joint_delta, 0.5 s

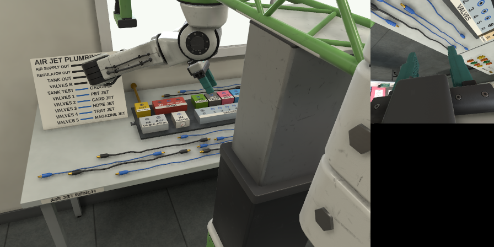R joints -62 67 101 135 -91 -78 -129, 522 -136 208, -31 -45 -84, 83 -56 -1, 51. Torso joints 485. Base. Camera -425 304 755, 77 -27 -57, -32 -95 2

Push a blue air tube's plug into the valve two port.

R583345567463709609297488 B500500500
